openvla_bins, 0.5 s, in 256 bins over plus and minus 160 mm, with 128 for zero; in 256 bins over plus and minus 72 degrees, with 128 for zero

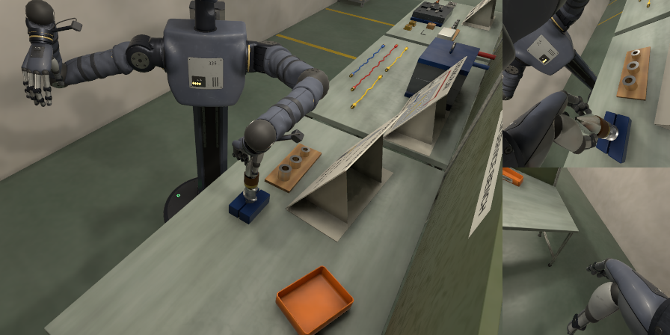R -598 -230 1045, -5 75 66, 5 67 -75, 96, tips 15 -12 123, 21 106 124, 4 106 125, -13 107 122, -28 104 102. L 1 0 1001, -6 74 67, 21 66 -72, 37, tips 15 -20 125, 24 -72 126, 6 -73 125, -10 -41 65, -21 -39 59. Base. Camera 838, 5 -75 -66

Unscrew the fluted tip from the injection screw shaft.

128 128 128 128 128 128 255 128 128 128 128 128 128 128 128 128 128 128 128 128 128 128 128 128 128 128 132 132 44 129 119 126 127 134 127 128 133 127 128 128 128 128 128 128 128 128 128
